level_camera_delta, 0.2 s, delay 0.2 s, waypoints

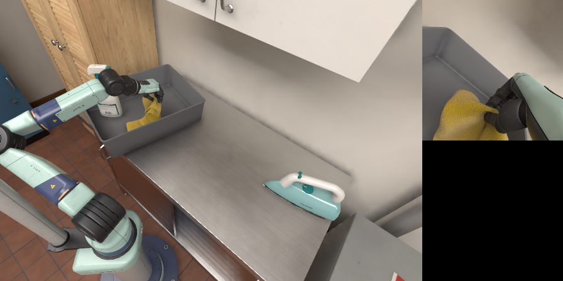R -197 660 797, 22 95 20, 70 -30 65, 3, tips 14 35 125, 19 54 126, 3 53 127, -13 48 121, -27 49 109. Camera 807, 6 76 65, 100 -8 0

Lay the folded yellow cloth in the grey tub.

R551556537499501502497t505532486i500479491m501489494r500501500l500501500
